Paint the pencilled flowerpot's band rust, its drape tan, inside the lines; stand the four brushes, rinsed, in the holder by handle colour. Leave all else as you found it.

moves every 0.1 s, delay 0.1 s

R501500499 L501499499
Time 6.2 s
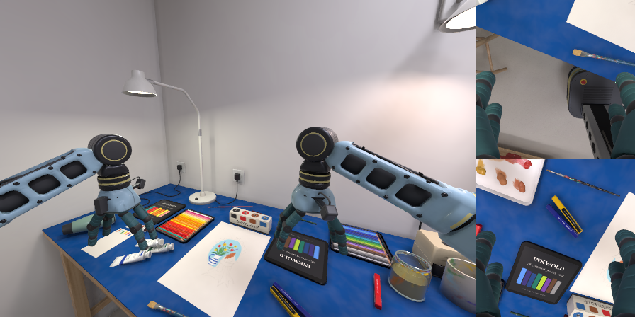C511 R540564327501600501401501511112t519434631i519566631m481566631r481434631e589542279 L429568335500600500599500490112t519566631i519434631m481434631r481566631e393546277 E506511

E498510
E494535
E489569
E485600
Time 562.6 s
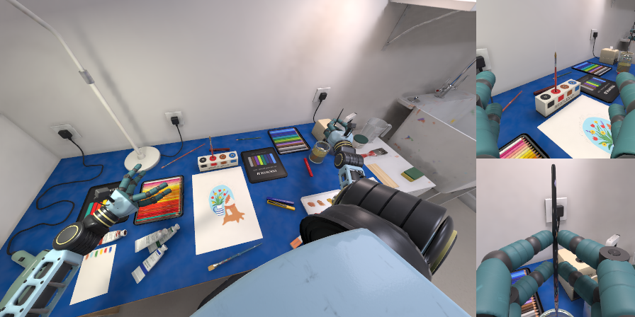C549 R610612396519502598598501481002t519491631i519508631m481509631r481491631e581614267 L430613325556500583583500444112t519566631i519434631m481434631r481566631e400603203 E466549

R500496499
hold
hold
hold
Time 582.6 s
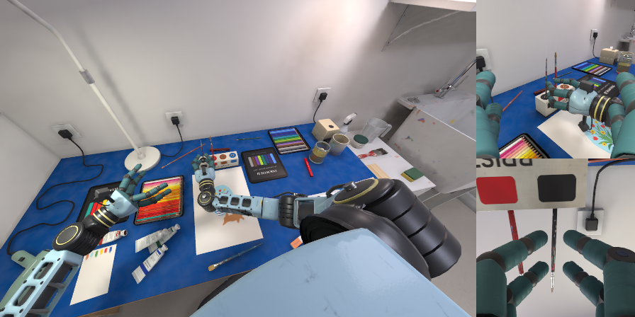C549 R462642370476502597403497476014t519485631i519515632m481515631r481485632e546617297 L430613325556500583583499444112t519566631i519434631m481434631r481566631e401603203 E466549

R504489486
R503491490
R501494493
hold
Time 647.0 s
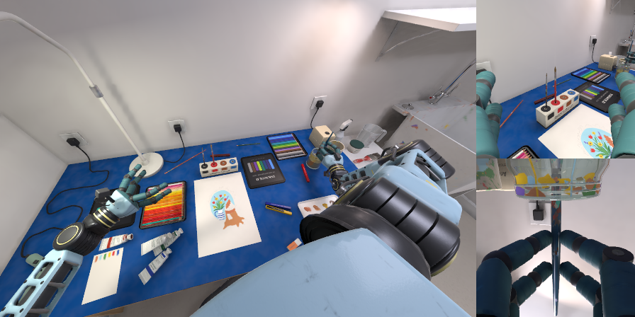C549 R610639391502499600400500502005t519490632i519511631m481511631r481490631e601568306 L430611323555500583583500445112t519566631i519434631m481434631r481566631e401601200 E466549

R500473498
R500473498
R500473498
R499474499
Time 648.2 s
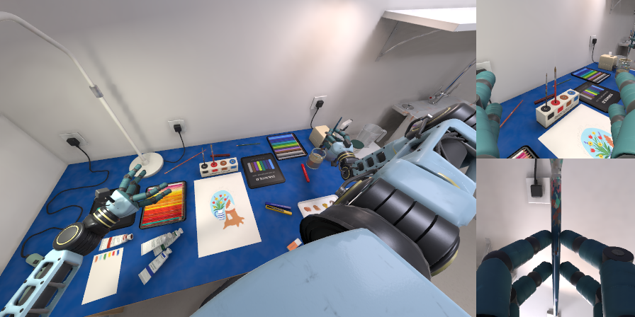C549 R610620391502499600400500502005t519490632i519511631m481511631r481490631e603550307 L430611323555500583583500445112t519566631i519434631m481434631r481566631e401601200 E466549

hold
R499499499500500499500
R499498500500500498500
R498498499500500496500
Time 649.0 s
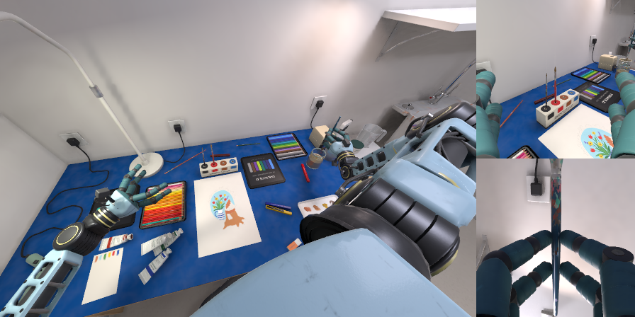C549 R609620391502499600400507502005t519490632i519511631m481511631r481490631e603549307 L430611323555500583583500445112t519566631i519434631m481434631r481566631e401601200 E466549

R496498497500500490500
R495498497500500490500
R495498497500500490500
R495498497500500490500
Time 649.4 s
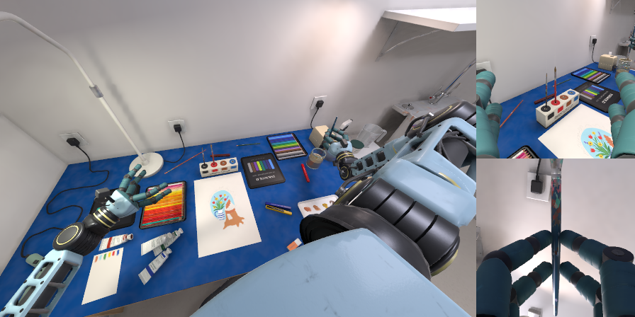C549 R608620391502499600402519502005t519490632i519511631m481511631r481490631e602549307 L430611323555500583583500445112t519566631i519434631m481434631r481566631e401601200 E466549

R494498496500500489500
R494498496500500489500t500505498m500496499
R494499496500500489500
R494499497500500490500
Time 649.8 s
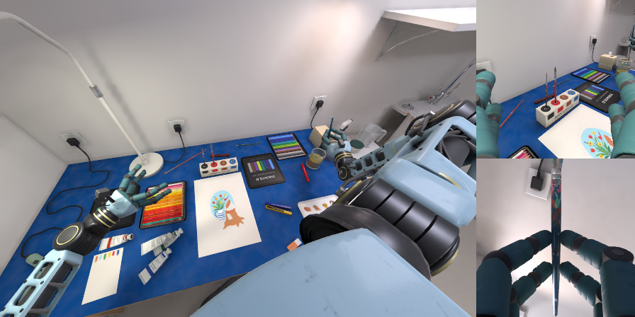C549 R606620390502499600405531502005t519490632i519511631m481511631r481490631e602548307 L430611323555500583583500445112t519566631i519434631m481434631r481566631e401601200 E466549

R493499498500499490500
R493498498500499490500
R493498498500499490500
R493498498500500490500
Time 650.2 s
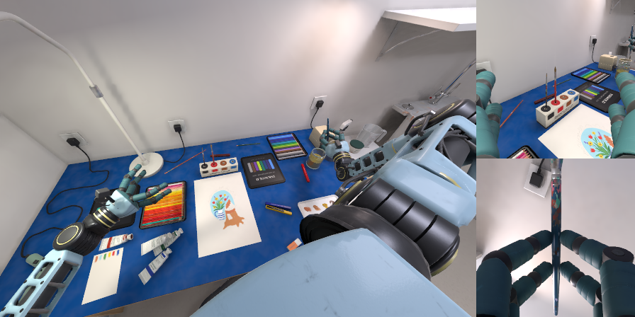C549 R604620390501499600409542501005t519490631i519511631m481511631r481490631e602548307 L430611323555500583583500445112t519566631i519434631m481434631r481566631e401601200 E466549

R493499498501500490500
R492499498501500490500
R492499497500500490500
R492499497500500489500
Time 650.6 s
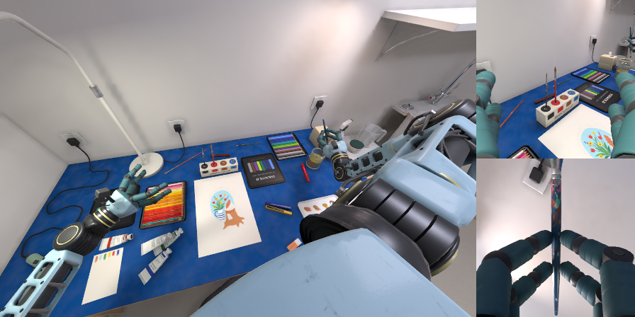C549 R602620390501499600415552501005t519490631i519511631m481511631r481490631e602548307 L430611323555500583583500445112t519566631i519434631m481434631r481566631e401601200 E466549

R492499497500500489500
R492499497500499489500
R492498497500499490500
R492498497500499490500
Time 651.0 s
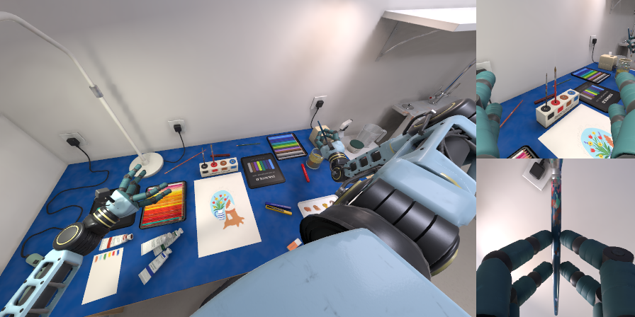C549 R599620389500499600422563501005t519490631i519511631m481511631r481490631e602548307 L430611323555500583583500445112t519566631i519434631m481434631r481566631e401601200 E466549

R492498497500500490500
R492499498500500490500
R491499498500500490500
R491499498500500490500
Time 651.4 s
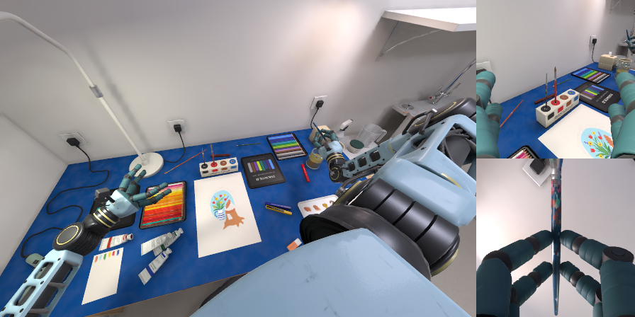C549 R596619389500499600430571501005t519490631i519511631m481511631r481490631e602548307 L430611323555500583583500445112t519566631i519434631m481434631r481566631e401601200 E466549

R490499497500499490500
R490499497501499490500
R490499497501499490500
R491499497500500490500
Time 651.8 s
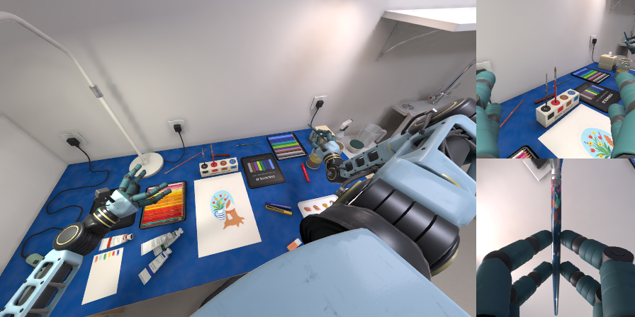C549 R593619388499499600439579500005t519490631i519511631m481511631r481490631e602548307 L430611323555500583583500445112t519566631i519434631m481434631r481566631e401601200 E466549

R491499497500500490500
R491499498500500490500
R490499499500499489500
R490499498500499489500
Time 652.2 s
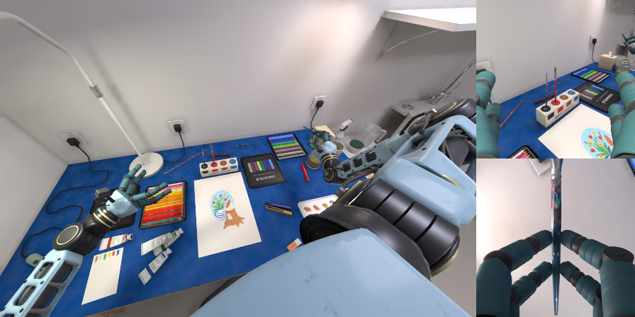C549 R590619388499499600449586500005t519490631i519511631m481511631r481490631e602548307 L430611323555500583583500445112t519566631i519434631m481434631r481566631e401601200 E466549

R489499497500499490500
R489499496500500490500
R488498496501500490500
R488498497501500490500
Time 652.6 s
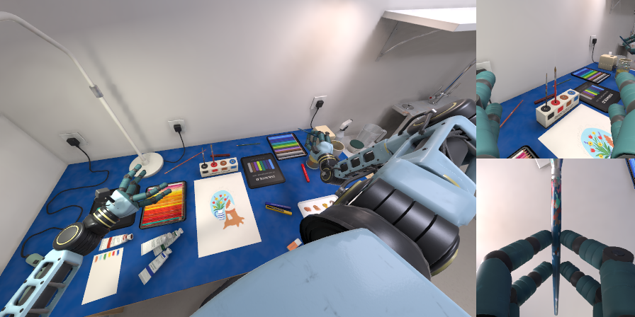C549 R587619387499500600459591500005t519490631i519511631m481511631r481490631e602548307 L430611323555500583583500445112t519566631i519434631m481434631r481566631e401601200 E466549

R488499498501499490500
R489499498500499490500
R489499498500499490500
R489499498500499490500
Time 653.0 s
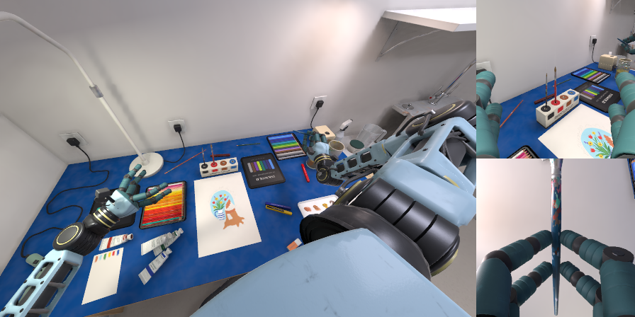C549 R583619389496499600470596499005t519490631i519511631m481511631r481490631e604549310 L431611322554501584584500446112t519566631i519434631m481434631r481566631e405601199 E466549

R488499497500500490500
R488499497500500489500
R488499497501500490500
R488499497501499490500
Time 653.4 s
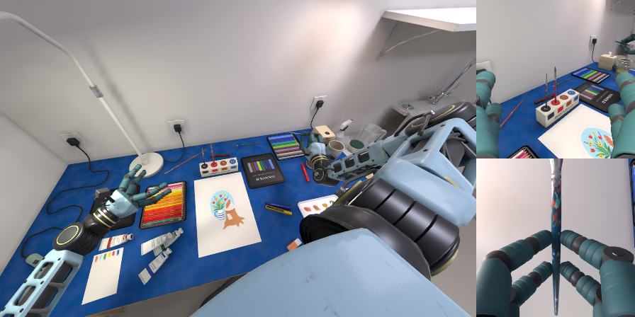C549 R579619389496500600482598500005t519490631i519511631m481511631r481490631e604550310 L431611322554500584584500446112t519566631i519434631m481434631r481566631e405601199 E466549

R487499497500499490500
R487499497500499490500
R488499498500499490500
R488498498501499490500
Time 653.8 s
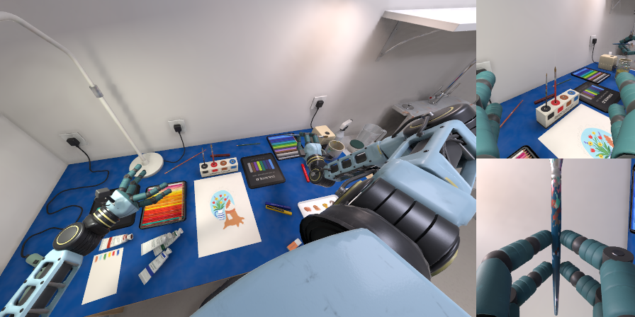C549 R575619388495500600494600500005t519490631i519511631m481511631r481490631e604551311 L431611322554500584584500446112t519566631i519434631m481434631r481566631e405601199 E466549

R489498499501499490500
R488498498501499490500
R488499498500499490500
R487499497500500490500
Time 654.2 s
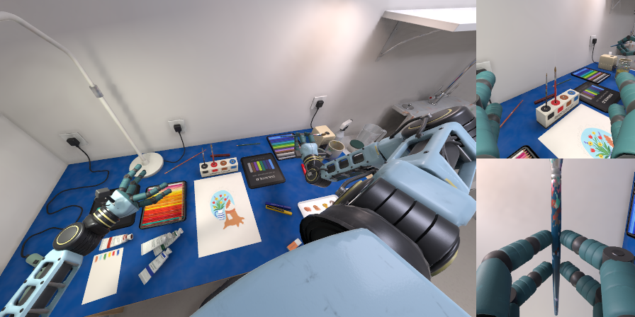C549 R571619388494499600506600501005t519490631i519511631m481511631r481490631e604553311 L431611322554501584584500446112t519566631i519434631m481434631r481566631e405601199 E466549

R488499497500500490500
R491498497
hold
hold
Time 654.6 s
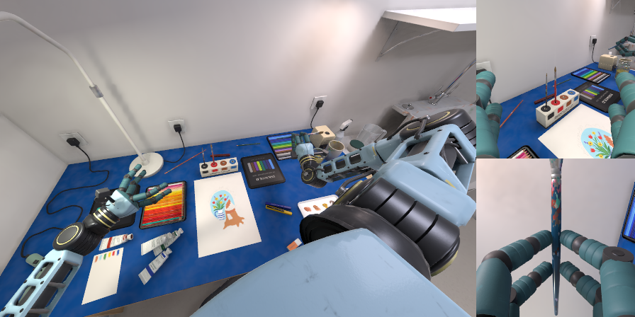C549 R567619387494500600515599501005t519490631i519511631m481511631r481490631e604554311 L431611322554500584584500446112t519566631i519434631m481434631r481566631e405601199 E466549

hold
hold
R496500498501499496500
R492500497501499493500
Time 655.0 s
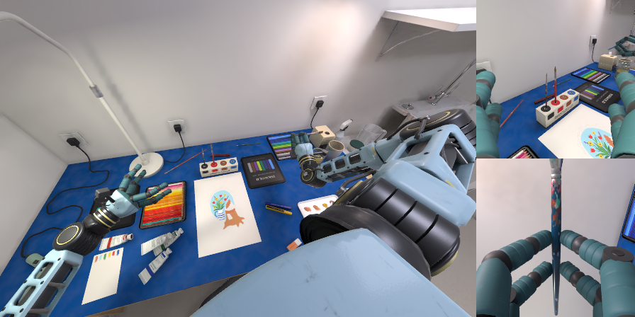C549 R567619387493500600516599501005t519490631i519511631m481511631r481490631e604554311 L431611322554500584584500446112t519566631i519434631m481434631r481566631e405601199 E466549

R488499497501499490500
R487498497500500490500
R487498498500500490500
R487499498500500490500
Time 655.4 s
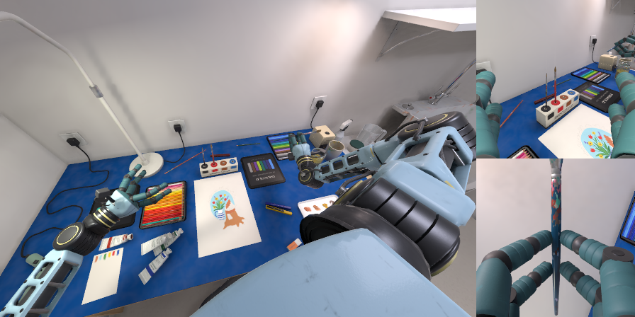C549 R563619387493500600526596502005t519490631i519511631m481511631r481490631e603556311 L431611322554501584584500446112t519566631i519434631m481434631r481566631e405601199 E466549

R486500498501499490500
R486500497501499490500
R486500498501499490500
R487499498501499490500
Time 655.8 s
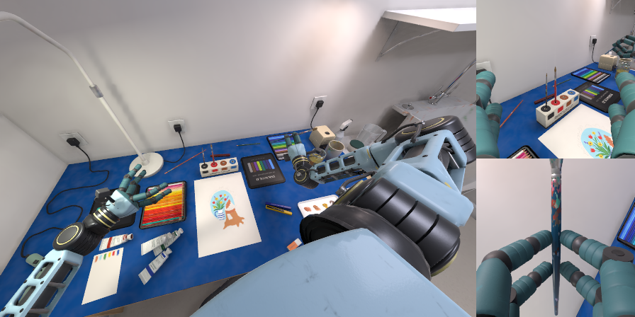C549 R559619386492500600537593503005t519490631i519511631m481511631r481490631e603558311 L431611322554500584584500446112t519566631i519434631m481434631r481566631e405601199 E466549

R487499498500499490500
R487498498500499490500
R487498498501499490500
R487498497501499490500
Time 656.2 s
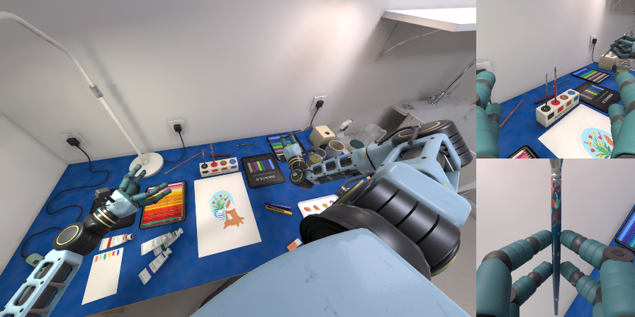C549 R555619386491500600548588504005t519490631i519511631m481511631r481490631e603560311 L431611322554500584584500446112t519566631i519434631m481434631r481566631e405601199 E466549

R487498497501499490500
R486498497501499490500
R486498498501499490500
R485499498501499490500
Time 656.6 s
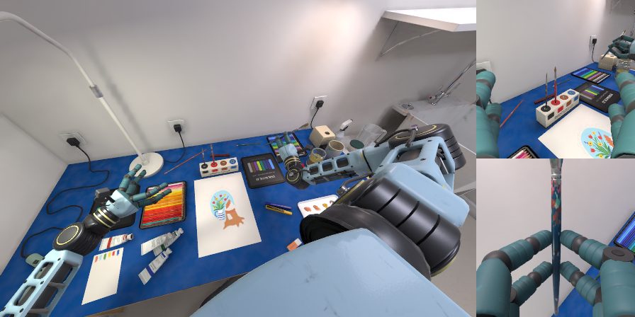C549 R550619385490500600558581505005t519490631i519511631m481511631r481490631e602563311 L431611322554500584584500446112t519566631i519434631m481434631r481566631e405601199 E466549

R486500498501499490500
R486500497501499490500
R486500496501499490500
R486500496501499490500
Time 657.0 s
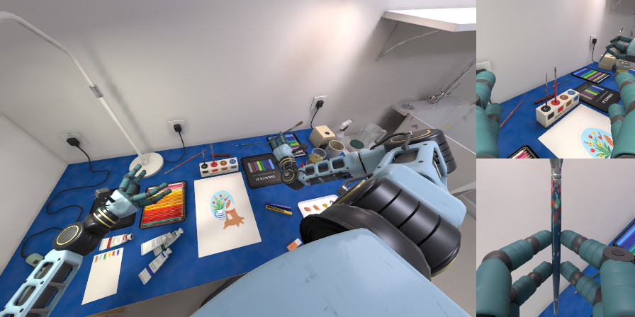C549 R545619385490500599567574507005t519490631i519511631m481511631r481490631e601566311 L431611322554500584584500446112t519566631i519434631m481434631r481566631e405601199 E466549

R486500496501499489500
R485499496501499489500
R485499496501498489500
R484500495501498489500
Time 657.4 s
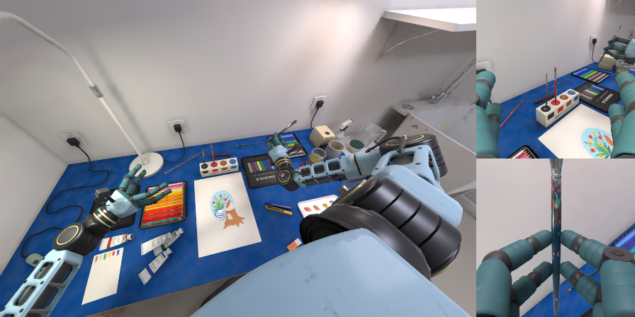C549 R540619384489500599576565508005t519490631i519511631m481511631r481490631e600569311 L431611322554500584584500446112t519566631i519434631m481434631r481566631e405601199 E466549

R483501495501497489500
R482502495501497489500
R482502495501497489500
R482502496501497488500
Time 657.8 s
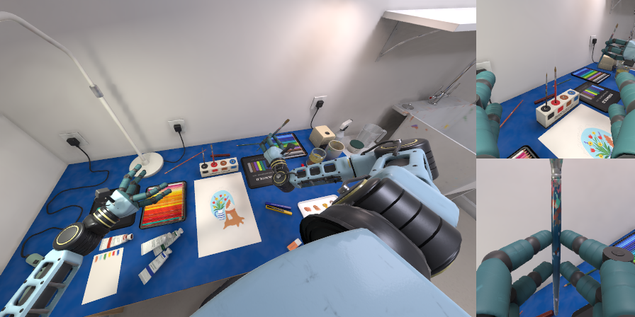C549 R535620383486501599583554512005t519490631i519511631m481511631r481490631e599573311 L431611322554500584584500446112t519566631i519434631m481434631r481566631e405601199 E466549

R482502495502497488500
R481503495502497488500
R481503495502497489500
R481503496502497489500
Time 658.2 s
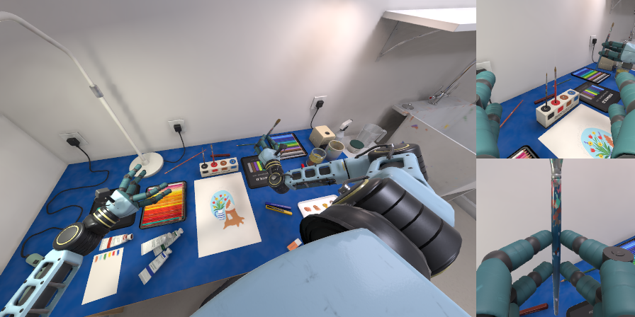C549 R528621381483501599589542515005t519490631i519511631m481511631r481490631e597577311 L431611322554500584584500446112t519566631i519434631m481434631r481566631e405601199 E466549

R481503496502496489500
R481503497502496489500
R480503497502496489500
R480504497502497490500
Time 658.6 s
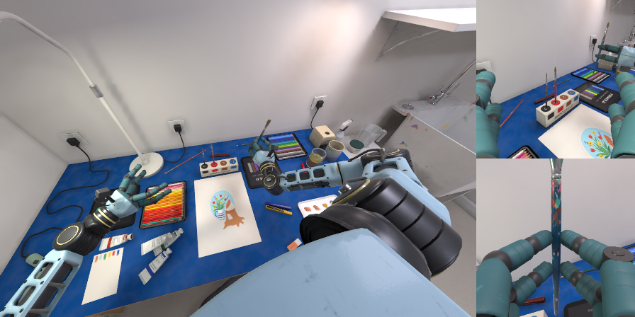C549 R522622380479501598593530520005t519490631i519511631m481511631r481490631e595581312 L431611322554500584584500446112t519566631i519434631m481434631r481566631e405601199 E466549

R480505497502497490500
R479506498502497490500
R480507499502497490500
R480507500502497491500
